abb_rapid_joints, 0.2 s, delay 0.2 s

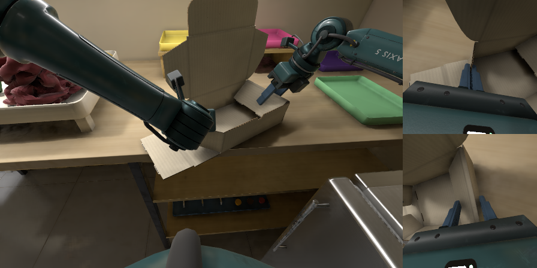R joints 98 52 -90 86 -78 72 -172, 568 -237 57, 27 34 -90, 47 -86 -19, 43. L joints 127 4 -125 116 -125 69 -54, 493 2 50, 82 1 -57, 1 -100 0, 2. Torso joints 253. Base. Head -4 42. Camera 112 -6 337, 74 -5 -67, -7 -100 0
T_ROB_R: MoveAbsJ [98.0,52.0,-89.9,86.2,-77.7,71.9,-172.3], vmax, fine, tool0;
T_ROB_R: g_MoveTo 43.2;
T_ROB_L: MoveAbsJ [127.3,3.7,-125.5,116.2,-124.5,68.7,-54.4], vmax, fine, tool0;
T_ROB_L: g_MoveTo 2.3;
Set_torso [252.5];
Set_base [0.0,0.0,0.0];
Set_head [-4.0,41.9];

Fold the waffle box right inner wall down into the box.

T_ROB_R: MoveAbsJ [98.2,52.1,-91.2,87.8,-82.0,71.0,-171.5], vmax, fine, tool0;
T_ROB_R: g_MoveTo 28.2;
T_ROB_L: MoveAbsJ [127.0,3.4,-125.7,116.0,-125.2,68.6,-54.1], vmax, fine, tool0;
T_ROB_L: g_MoveTo 0.0;
Set_base [0.1,0.0,0.0];
